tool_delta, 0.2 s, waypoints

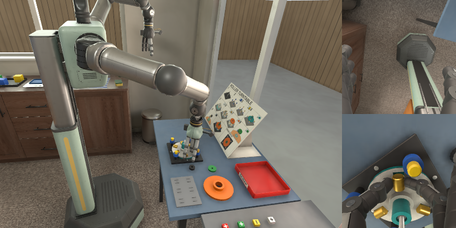R 139 649 816, 0 100 -1, -36 -1 -93, 13, tips 0 -17 145, 23 85 143, 0 14 146, -23 80 144. L -139 280 1366, 0 100 0, 34 0 -94, 126, tips 0 76 145, 23 -74 147, 0 -74 147, -23 -74 147. Base. Camera 696, 2 48 88, 100 -4 0

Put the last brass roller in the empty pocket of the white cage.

R500499503500500499487t500507498i500505497m500491497r500500500 L500500500 B500500500
